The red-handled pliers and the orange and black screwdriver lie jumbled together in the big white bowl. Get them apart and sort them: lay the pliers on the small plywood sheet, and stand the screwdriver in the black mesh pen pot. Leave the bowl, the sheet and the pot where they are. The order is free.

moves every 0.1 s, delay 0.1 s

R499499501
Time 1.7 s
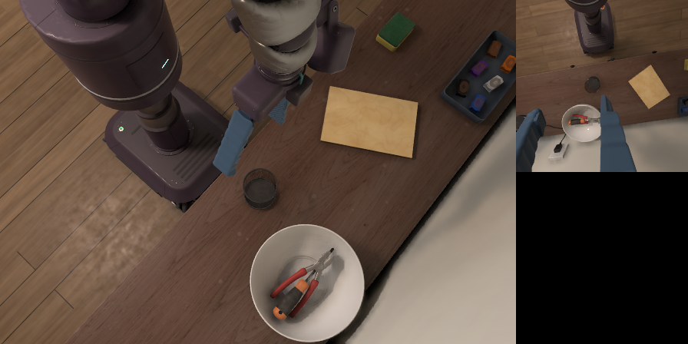C575 R511670320500600500566500575116e466563347

R500499498500501499500
R500501495499504498495
R501505489498508497500
R503508484498511496490
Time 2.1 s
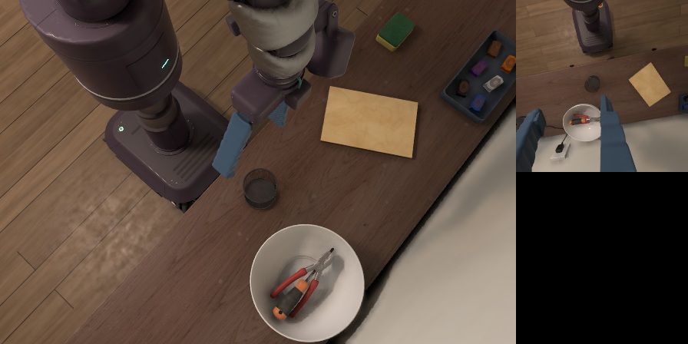C575 R511671318502600499569500572112e466564347

R505510479498513495500
R505512476497515494495
R504513476497517494500
R505514475496517493495
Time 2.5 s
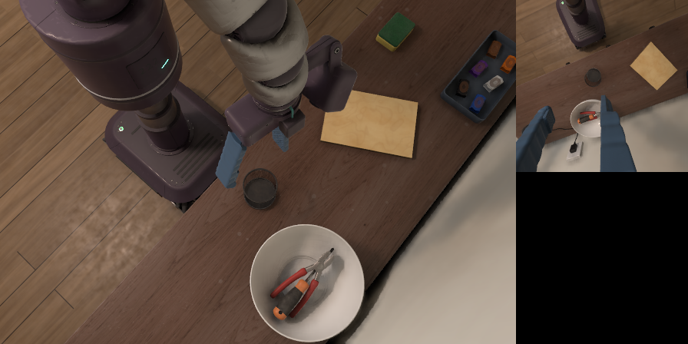C575 R513676308508600495582496557101e465567342

R505514474496517493500
R504514474497517493495
R504515474497518494500
R505515474497518494494
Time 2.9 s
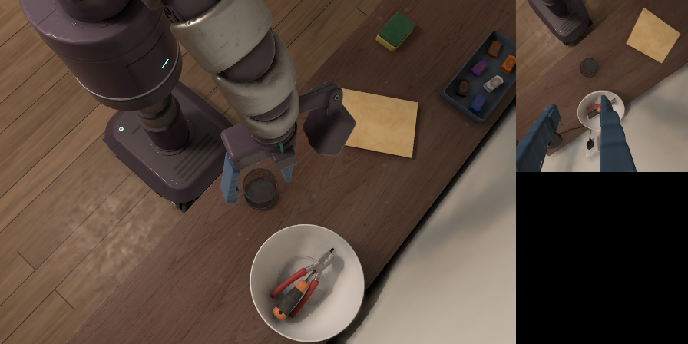C575 R516684294515598488595489530091e466572336

R504515474498517494500
R504516473498517494495
R504516472498518494500
R504516472499518495494
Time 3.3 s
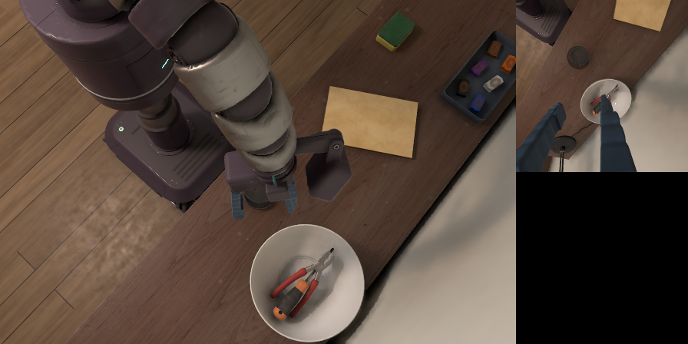C575 R518690284519597483598483508080e468577331

R504517471499518495500
R504518470500518495494
R504517470500518495500
R504518471501518495495
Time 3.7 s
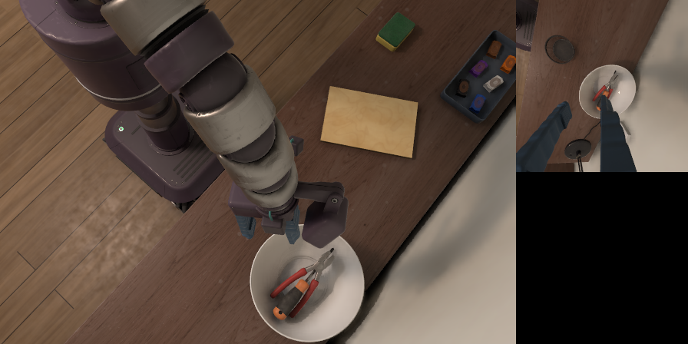C575 R519699269520596479595476478068e473587321

R504519470501518495500
R504518470501517495494
R504522469502518496500
R506524466501518496500
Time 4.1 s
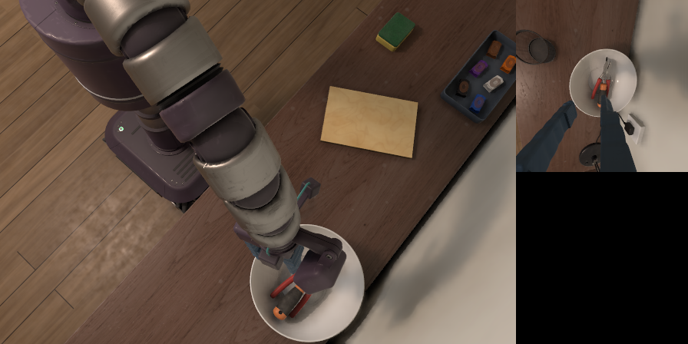C575 R521707257520596479586472457057e475595314

R506529469501515496500
R506529474500512497500
R506523479498509497500
R504518487497505498503
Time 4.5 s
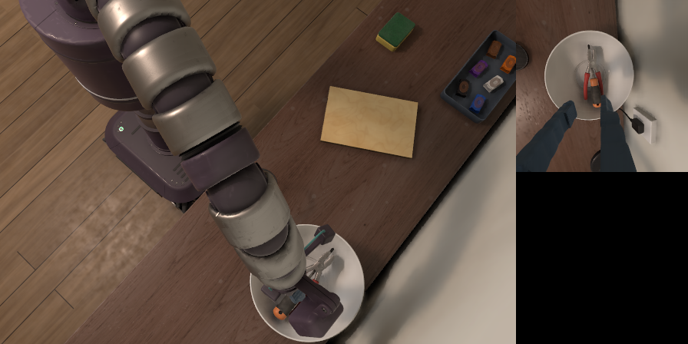C575 R524719244519596479574472439057e481611305

R502509494497503499503
R501503499498501499496
hold
R499499502
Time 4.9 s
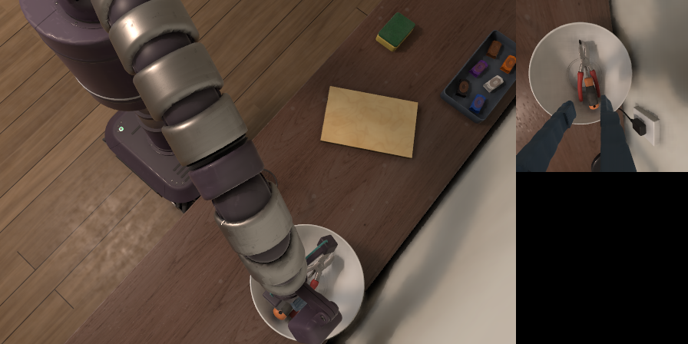C575 R525723241520595476571469437055e482617303

hold
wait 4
R500497501
R500496502
hold
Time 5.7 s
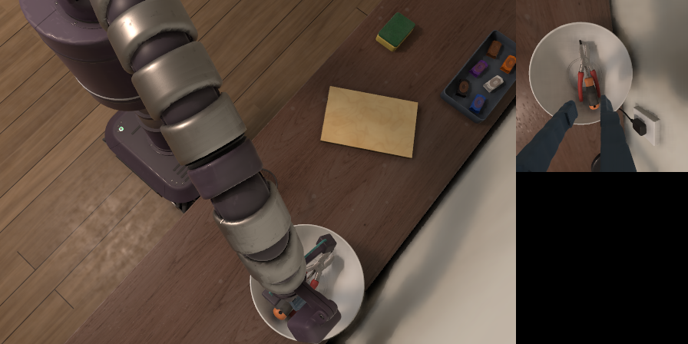C575 R525723241520595476571469437055e482616303

hold
hold
R498505499500500500503
R497512497500501501492
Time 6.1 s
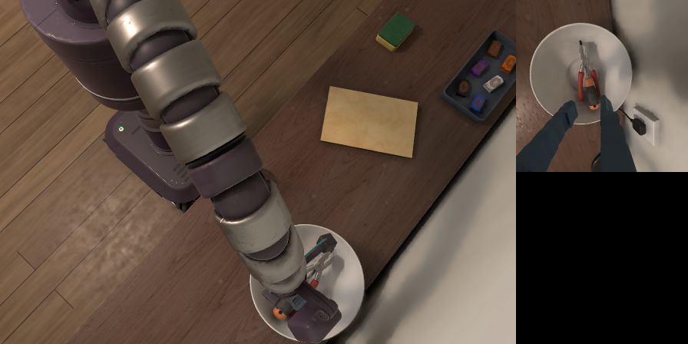C575 R525723241520595476571469437055e482616304

R495520494
R494525493500501500487
R495525493
R499520494
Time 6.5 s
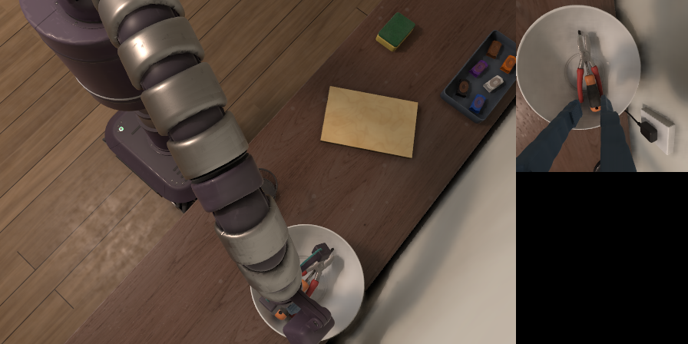C575 R523733238519595477570470436045e483624301

R502518496
R503516496
R503515497
R502513498499501500492
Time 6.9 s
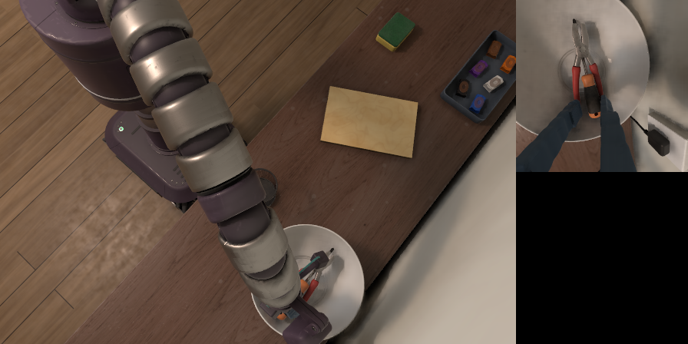C575 R524741236519595477570470436045e484633299

R499506500
R498501502
hold
hold
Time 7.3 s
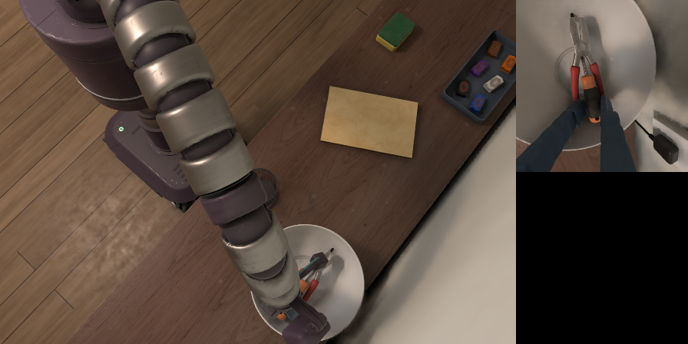C575 R523744236519595476570469435037e485636299

hold
R499499502500500500464
hold
hold
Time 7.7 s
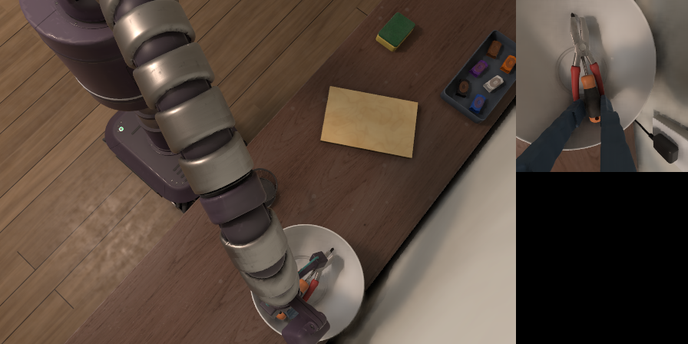C575 R523744236519595475570469436034e485636299

hold
hold
hold
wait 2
R498496500498500502500
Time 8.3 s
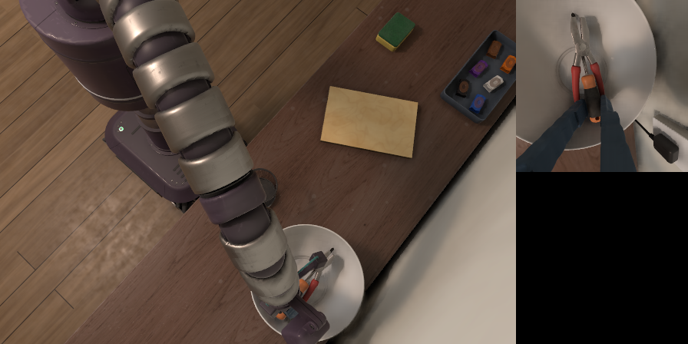C575 R523744236519595475570469435031e484636299

R497493499496500504500
R497490498494500506500
R497488497493500507500
R497489497494500506500
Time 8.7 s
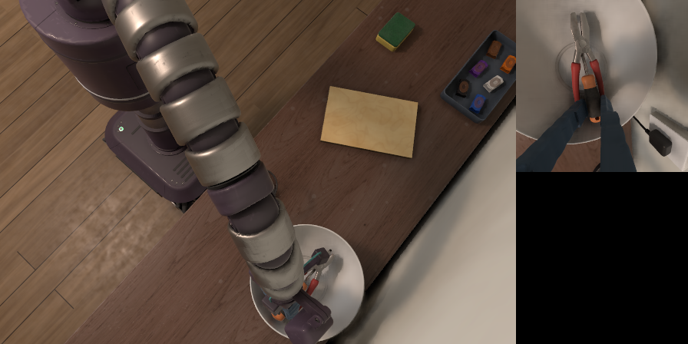C575 R522742235513594469572470438031e487634301

R497490498494500506500
R496489497492500507500
R496486497490500509500
R495483497489501511500
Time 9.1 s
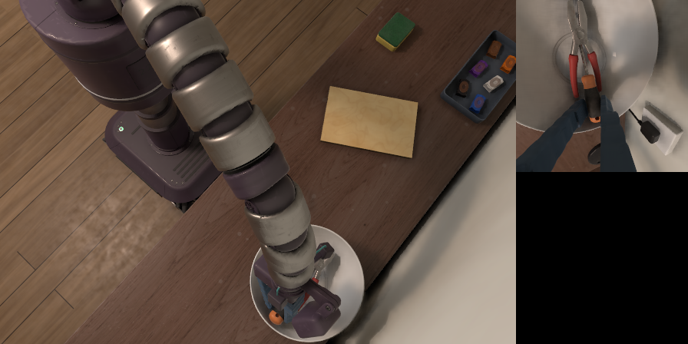C575 R521739234504591459575470441031e492631306

R495482496488501512500
R496484496488500511500
R496486496490500510500
R496489497492501508500
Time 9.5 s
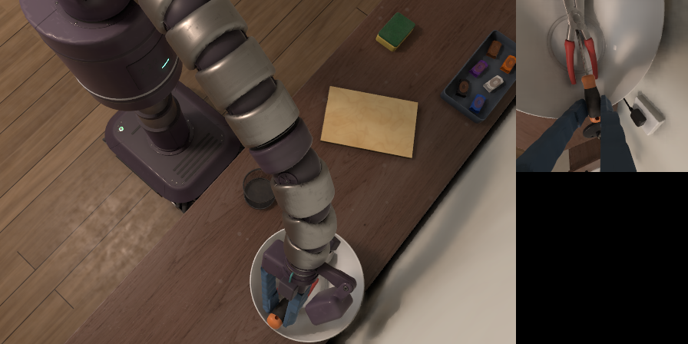C575 R519733232490582444580473446031e500631314

R496490498493501506500
R495484496493500506500
R493476493493500507500
R491470492493501507500
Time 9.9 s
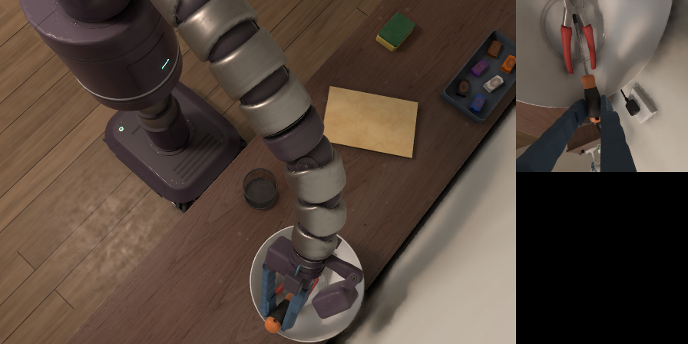C575 R517727230482575436582476449031e504632319

R491465493493501507500
R493458498494501508500
R497452504494501508500
R500448509494501508500
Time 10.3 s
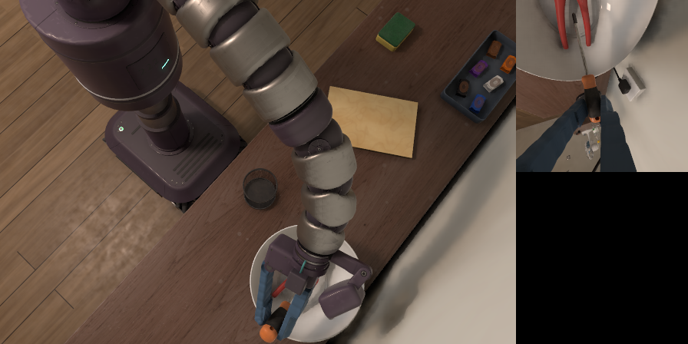C575 R515712228475566429585480451031e505626322

R499447513494502510500
R495455523495503510500
R491463535496503509500
R486478545498502507500
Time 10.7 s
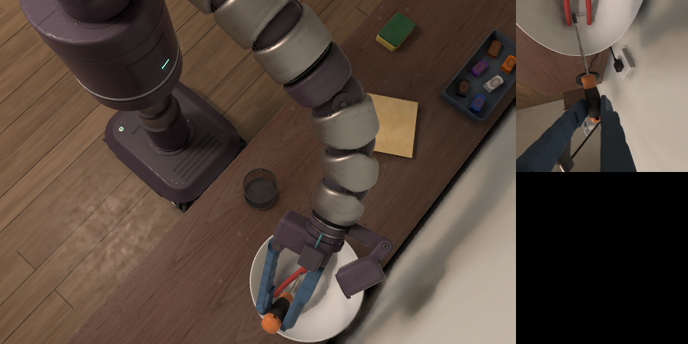C575 R515691235468556423587485452031e508614330

R481494549501504506500
R480502551503504505500
R481505553503504505500e500493522
R481504552503504505500e500494522
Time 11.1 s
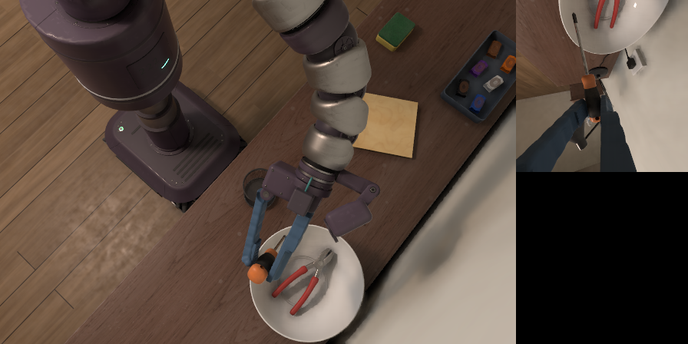C575 R508688256463552423587491452031e507605343

R480505552502504505500e502496525
R482504547502504504500
R485503541502504504500
R488503531
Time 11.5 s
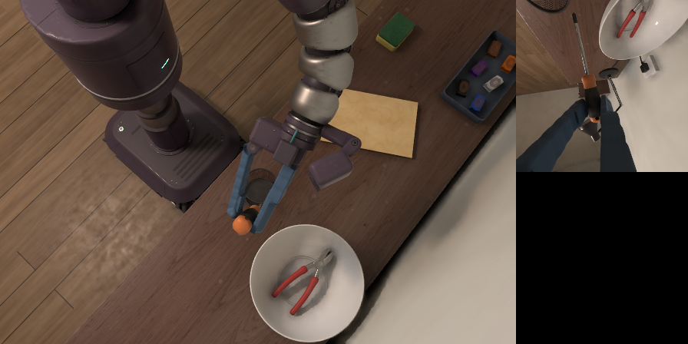C575 R501690277459551425586496450031e506601354

R491502521
R494500511501502501500
hold
R498499501501501501500
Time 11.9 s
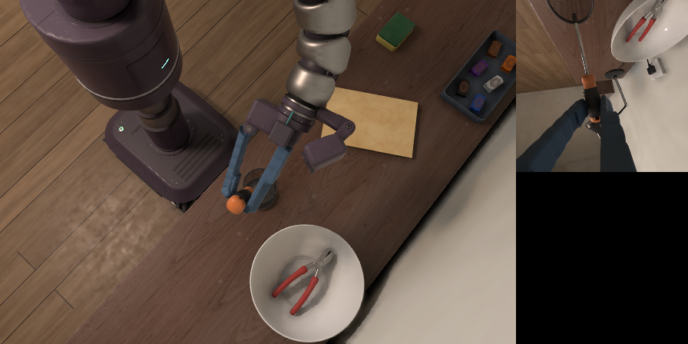C575 R498691284456551426585499448031e507600359

hold
hold
hold
hold
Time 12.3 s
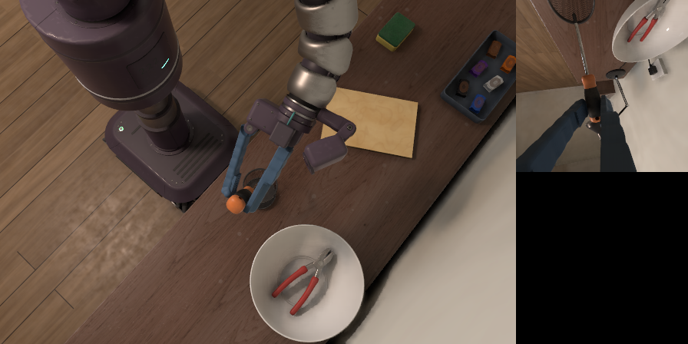C575 R498691284455551427585500447031e507600359

R498499500
R497500500
hold
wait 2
R500504502
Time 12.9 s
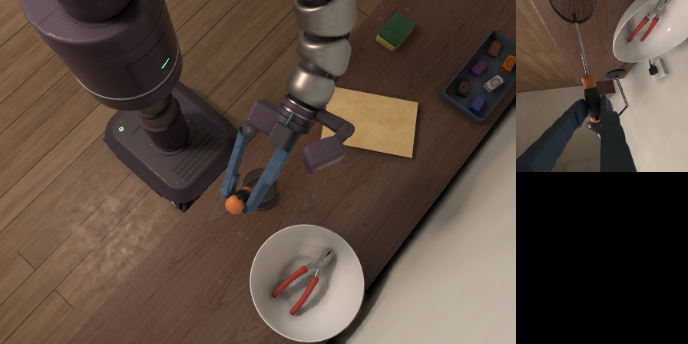C575 R497691284455551427585500447031e507601359

R501512504
R502520505
R503526506
R503529507501499499500
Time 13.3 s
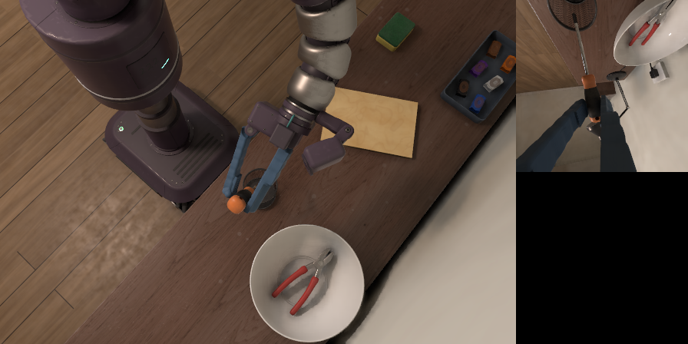C575 R498697285455551427585500447031e510605359

R503531508501499498500
R503531507
R504528506
R502521506
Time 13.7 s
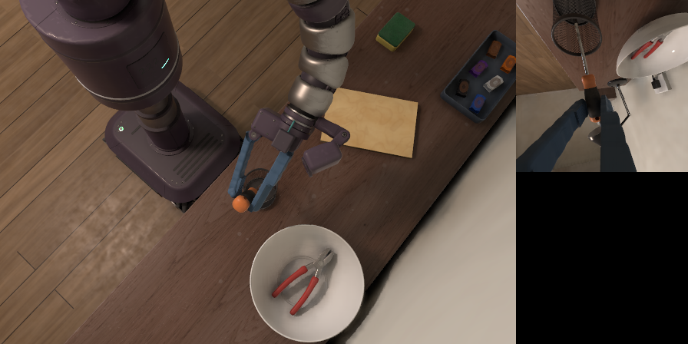C575 R500711288455551427585499447031e516617361

R500515505
R499506502
hold
hold
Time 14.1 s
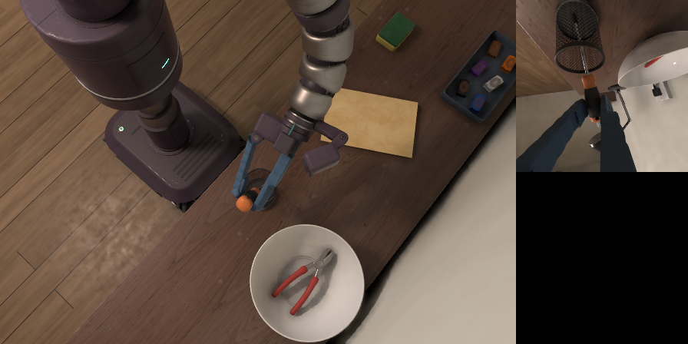C575 R501718290456552427585499448031e519623362

hold
hold
hold
R500500503
R501503505
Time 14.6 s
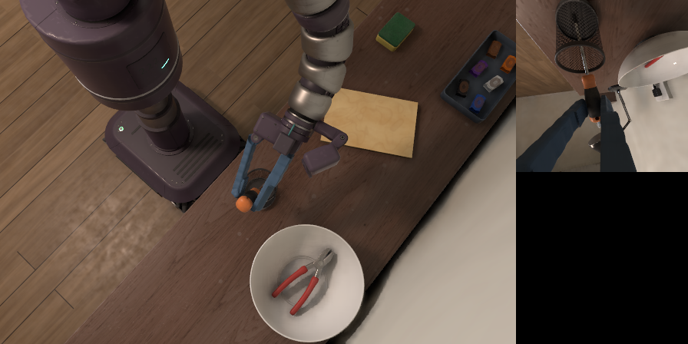C575 R501718290456552427585499448031e519622362

R501504505
R500504504
R500504504
R500504502500500500519
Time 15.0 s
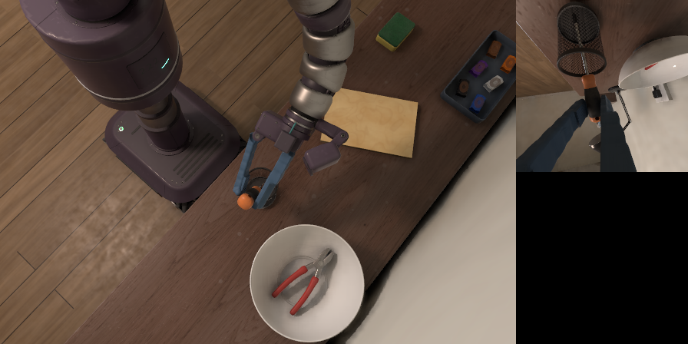C575 R502720292456552427585499448031e520624363

hold
hold
R498499501
hold
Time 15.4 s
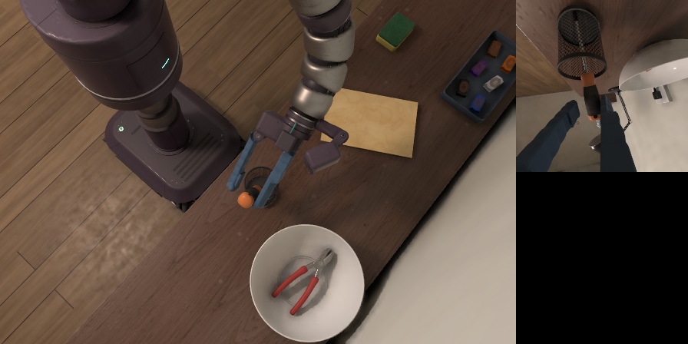C575 R502722292456552427585499448050e521626364

hold
hold
R503494505
R508490510501500499506
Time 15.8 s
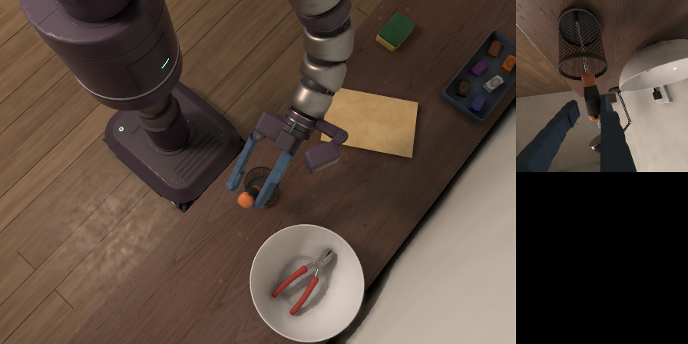C575 R502722293456552427585499448050e521626364

R515484512503501497500
R520481509505501494508
R522482497507501490500
R520487485510501487500e477469470
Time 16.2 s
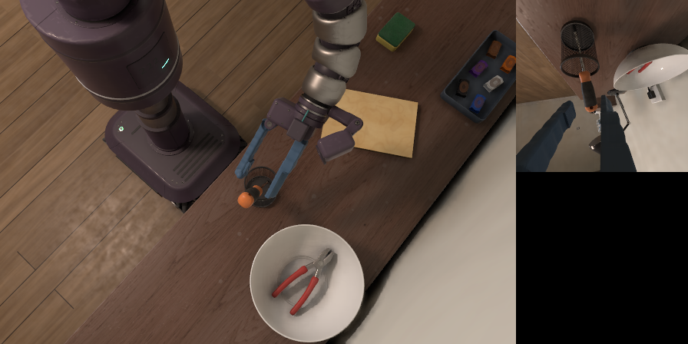C575 R510715297459559430585496447059e520618366

R518489478512501486500
R517490478512501485504
R519492477511501484500
R519495476511500484500
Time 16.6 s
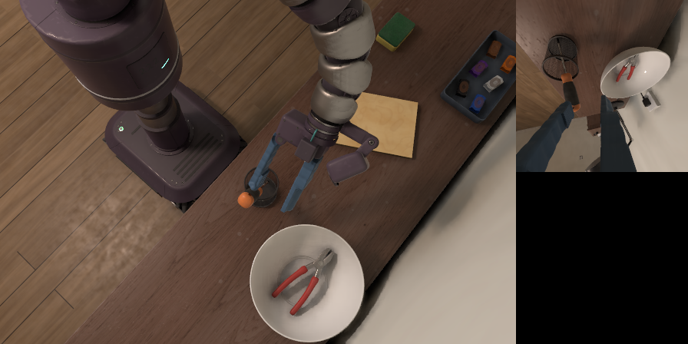C575 R518711288471577443582488443063e509606353

R519498474511500484500
R518503472511500484504
R517509469511501484500
R516515466510501484500
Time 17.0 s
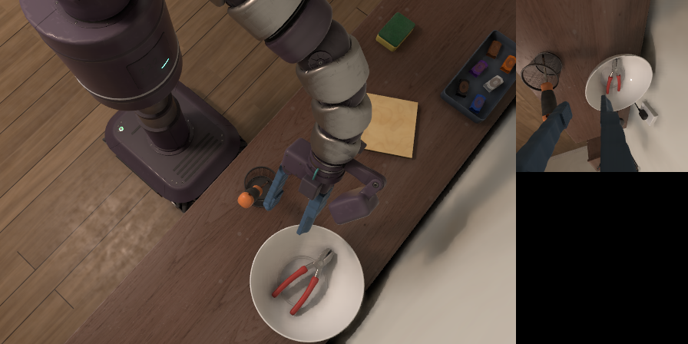C575 R527712276488590458577482439067e499603338

R516522463510500484500
R515524462508500484503
R513523462507501485500
R511519467506501487500
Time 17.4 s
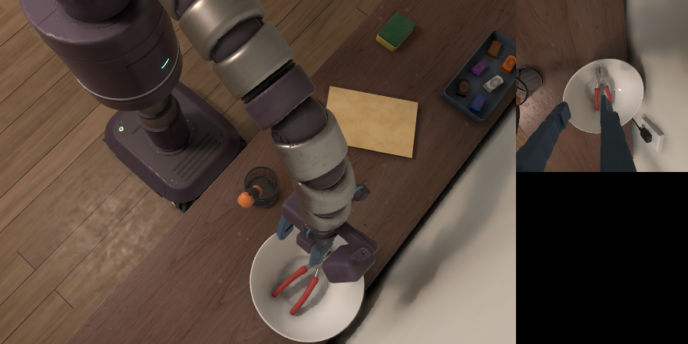C575 R534721261508596475571477434070e496614324

R509513475503500490500
R506509484501500493500
R503504493500500495500
hold
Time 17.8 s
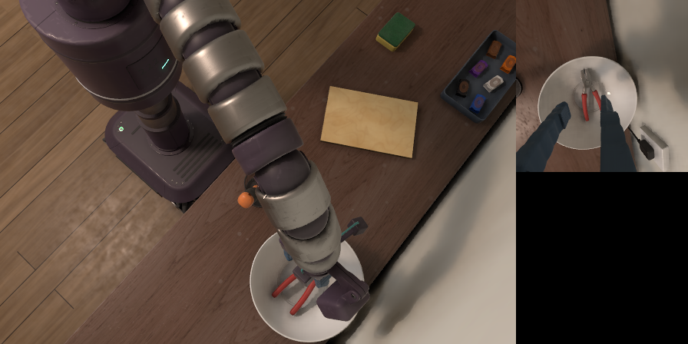C575 R537727252519596481568474432070e495625313

hold
R500499501
R499501501500500500504
R499506500
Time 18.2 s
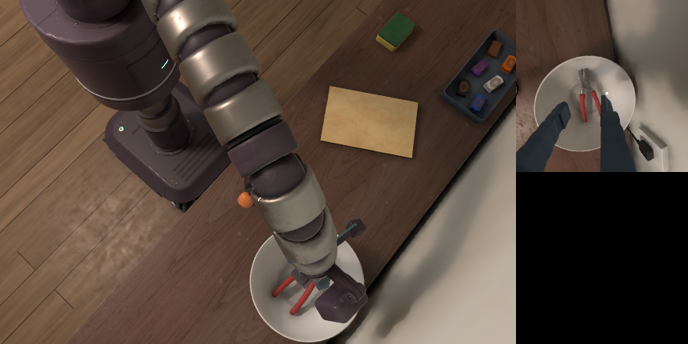C575 R538727251521596480567472432070e494625313

R500512499501500499500
R501520498502500498500
R502525496502500497500
R503527496501500497500
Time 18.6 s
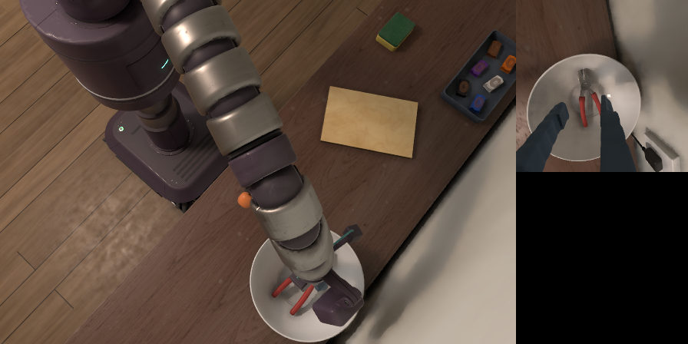C575 R538734250522596483567473431074e494631311

R503525497500500498497
R504521498
R504519498
R504515497
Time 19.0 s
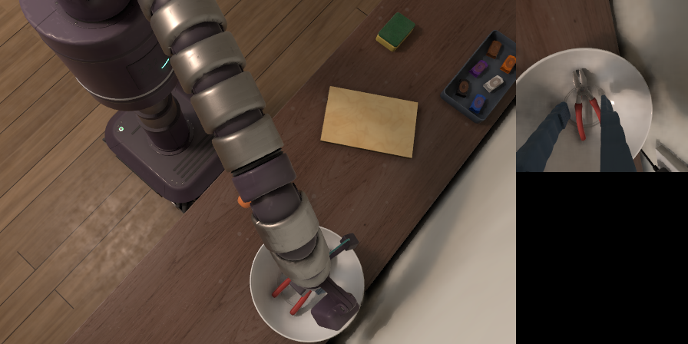C575 R540746249523596484567473431071e495642308

R504512498499500499483
R499508502
R495503505
R495499505
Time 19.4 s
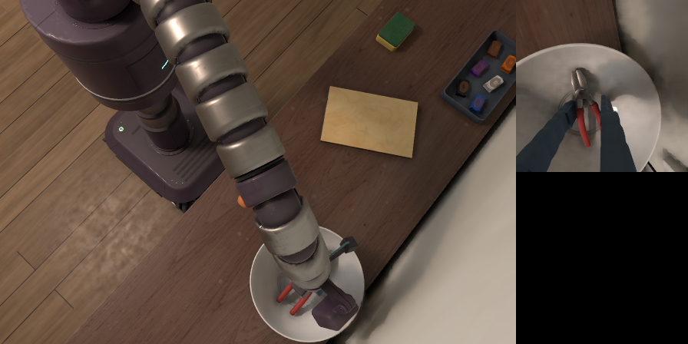C575 R541751248524596484567472431054e496648307

hold
hold
R500499501500500500460
R500499501500500500460
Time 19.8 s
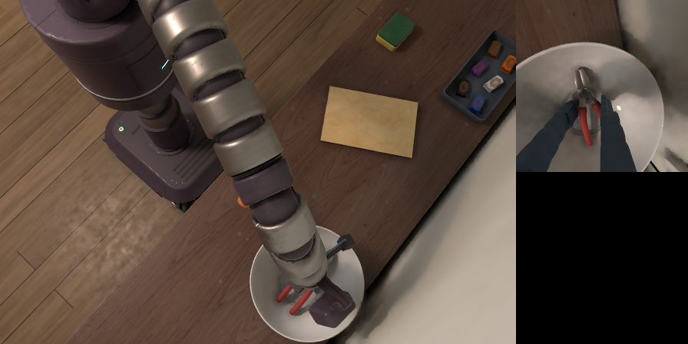C575 R540751249524596483566471431054e496646307

R500498501500500500460
R499498501500500500490
R500498501500500500490
R500498501500500500490
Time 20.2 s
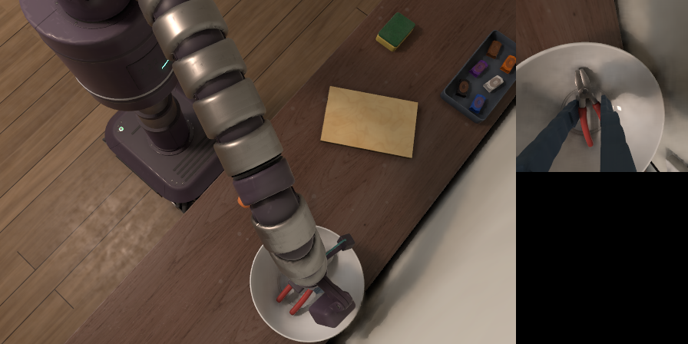C575 R540751249524596484567471431046e496646307

hold
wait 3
R499490501
R498481502
R497470503
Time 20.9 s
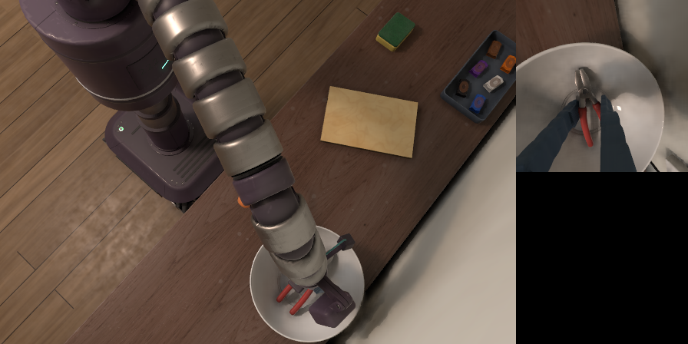C575 R540750249524596483566471431046e495645307

R498462504500498501500
R498454505500496501500
R499449507499495501500
R501452516499491502500
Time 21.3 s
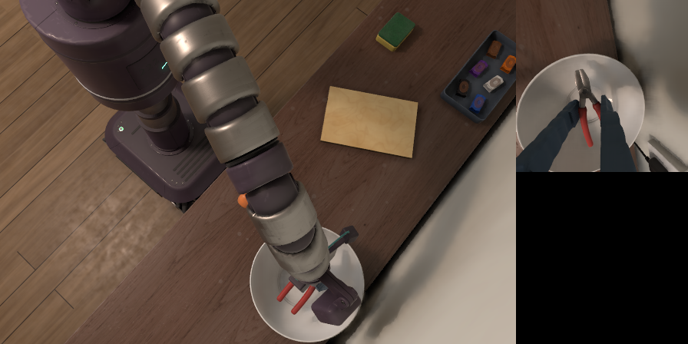C575 R539735251525595483568470433046e493631309

R507459525497487503500
R511475533496484503500
R513489538496482504500
R513497539496481503500
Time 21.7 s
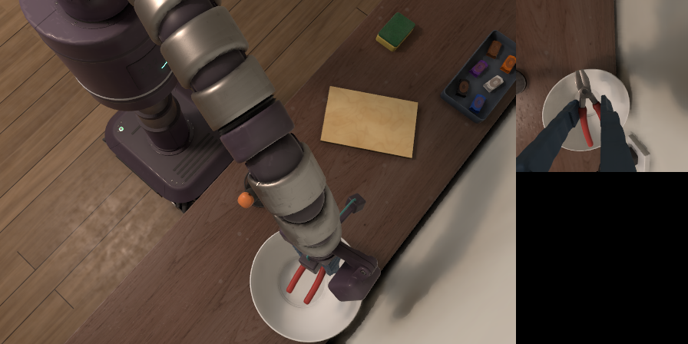C575 R542719261526595481580468448046e490613315

R513501540496481503500
R514501539496482503500
R514502539496482503500
R515502540496481503500
